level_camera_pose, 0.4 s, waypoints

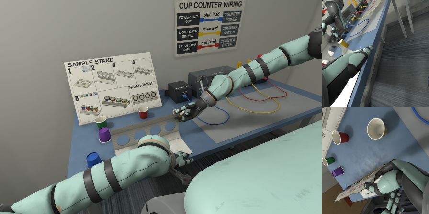R 50 339 500, -93 6 -37, -3 98 21, 3, tips 20 28 104, 13 51 104, 6 37 59. L 38 448 316, 9 99 -8, -40 -4 -91, 25, tips 46 -87 62, 22 -120 81, 3 -129 86. Base. Camera 444, -2 51 86, 100 4 0
R513585375407506463497598521003t500500500i500500500m500500500 L509612329509599492460496409025t500500500i500500500m500500500 B500500500

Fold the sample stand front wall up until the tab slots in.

R513585375407506462490592538001t492501500i500498500m500500497 L509613328508599488460492409010m498518515
